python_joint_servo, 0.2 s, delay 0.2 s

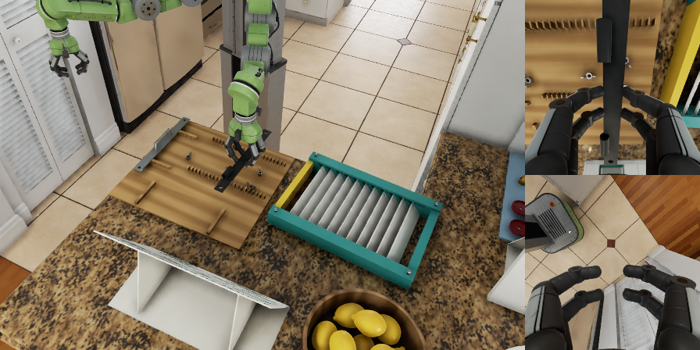R joints 20 -14 86 34 49 -133 54, 489 -347 114, 0 0 -100, 90 -43 0, 27, tips 18 -21 130, 18 22 131, -18 22 131, -18 -21 131. L joints 36 -20 74 62 113 156 0, 400 421 120, 0 -1 -100, -21 98 -1, 22, tips 18 19 146, 18 -19 146, -18 -19 146, -18 19 146. Torso joints 840. Base. Camera 1123 1068 1053, -54 -43 -72, -65 76 3
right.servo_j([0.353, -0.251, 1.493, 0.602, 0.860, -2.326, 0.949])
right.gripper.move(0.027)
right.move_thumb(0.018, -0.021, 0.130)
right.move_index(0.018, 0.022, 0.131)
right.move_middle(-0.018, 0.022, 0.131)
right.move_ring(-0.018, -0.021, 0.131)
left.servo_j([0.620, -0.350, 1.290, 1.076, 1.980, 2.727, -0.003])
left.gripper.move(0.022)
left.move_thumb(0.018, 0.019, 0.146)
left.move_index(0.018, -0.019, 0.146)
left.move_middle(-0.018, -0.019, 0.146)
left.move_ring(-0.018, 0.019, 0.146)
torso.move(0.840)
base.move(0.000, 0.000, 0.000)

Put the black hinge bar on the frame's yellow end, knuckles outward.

right.servo_j([0.353, -0.252, 1.494, 0.602, 0.859, -2.326, 0.949])
right.move_index(0.018, 0.021, 0.131)
right.move_middle(-0.018, 0.021, 0.130)
left.servo_j([0.905, -0.284, 1.300, 0.980, 2.035, 2.649, -0.250])
left.gripper.move(0.007)
left.move_thumb(0.018, 0.002, 0.139)
left.move_index(0.018, 0.007, 0.134)
left.move_middle(-0.018, 0.007, 0.134)
left.move_ring(-0.018, -0.007, 0.134)
